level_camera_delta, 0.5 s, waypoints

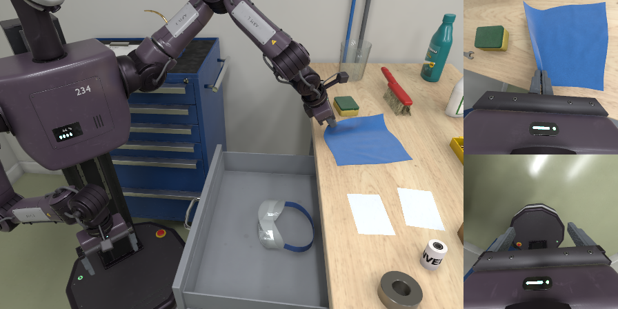R -353 720 530, 0 100 0, -80 0 -60, 110. L 286 523 855, 53 81 26, 6 27 -96, 2. Camera 737, -3 59 80, 100 5 0

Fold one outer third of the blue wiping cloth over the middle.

R500500500500500500500 L493528453516506494498
